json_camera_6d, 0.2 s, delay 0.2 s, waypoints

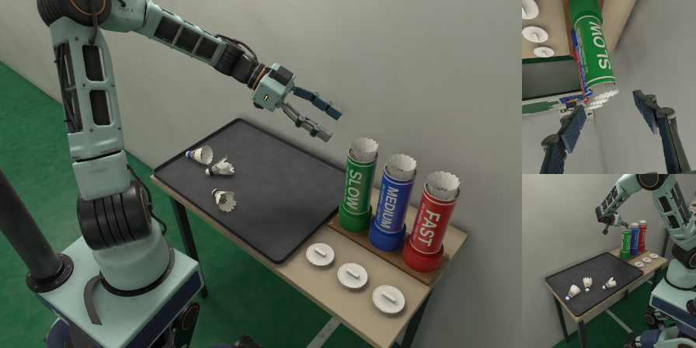R 158 -120 943, 84 54 3, 38 -63 68, 80. Camera 845, -6 -75 -66
{"arm": {"position": [0.158, -0.120, 0.943], "rotation": [-0.381, 0.561, 0.734, 0.379, -0.630, 0.678], "gripper": 0.080}}

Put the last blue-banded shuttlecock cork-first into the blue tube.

{"arm": {"position": [0.040, -0.157, 1.014], "rotation": [-0.619, 0.352, 0.702, 0.398, -0.631, 0.666], "gripper": 0.038}}
